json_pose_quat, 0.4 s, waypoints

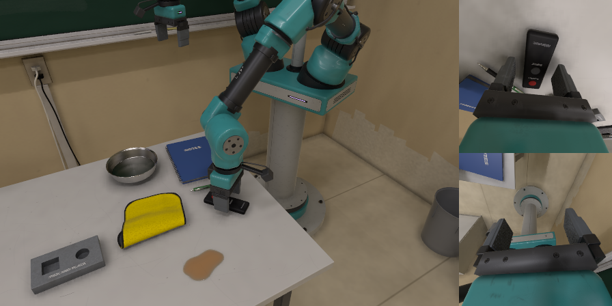R 509 -163 317, 0 0 -100, 0 -100 0, 94. L 718 260 27, 0 0 -100, 95 31 0, 66. Camera 1163 666 596, -61 -54 -58, -66 75 -1
{"right": {"position": [0.509, -0.163, 0.317], "rotation": [0.000, 1.000, 0.000, 0.000], "gripper": 0.094}, "left": {"position": [0.718, 0.260, 0.027], "rotation": [0.002, 0.588, 0.809, 0.001], "gripper": 0.066}}

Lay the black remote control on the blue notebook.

{"left": {"position": [0.718, 0.257, 0.013], "rotation": [0.002, 0.586, 0.810, 0.002]}}
